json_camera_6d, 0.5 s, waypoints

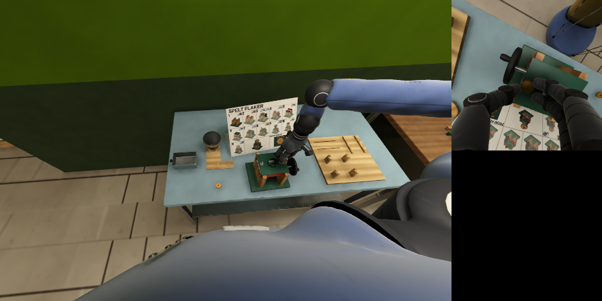R 294 34 816, 1 54 84, -89 39 -24, 21, tips 0 -22 176, 15 21 178, -15 21 178. Base. Camera 887, 0 -54 -84
{"arm": {"position": [0.294, 0.034, 0.816], "rotation": [0.458, 0.746, -0.482, -0.889, 0.389, -0.243], "gripper": 0.021, "thumb": [0.000, -0.022, 0.176], "index": [0.015, 0.021, 0.178], "middle": [-0.015, 0.021, 0.178]}, "base": [0.000, 0.000, 0.000]}

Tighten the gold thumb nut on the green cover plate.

{"arm": {"position": [0.292, 0.034, 0.816], "rotation": [0.991, 0.103, -0.081, -0.131, 0.834, -0.536], "gripper": 0.021, "thumb": [0.000, -0.023, 0.177], "index": [0.015, 0.021, 0.177], "middle": [-0.015, 0.021, 0.178]}, "base": [0.000, 0.000, 0.000]}
